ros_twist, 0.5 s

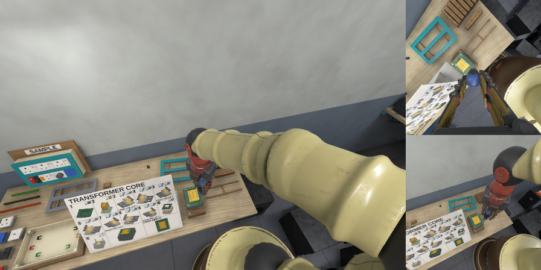R 335 113 1046, 0 -1 -100, -69 -73 0, 31. Base. Camera 48 174 1687, 64 -15 -75, -22 -97 0

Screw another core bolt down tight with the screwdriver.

twist: {linear: {x: 0.006, y: -0.003, z: 0.021}, angular: {x: 0.00, y: 0.00, z: 0.00}}
gripper: {position: 0.025}
cmd_vel: {linear: {x: 0.000, y: 0.000}, angular: {z: 0.000}}
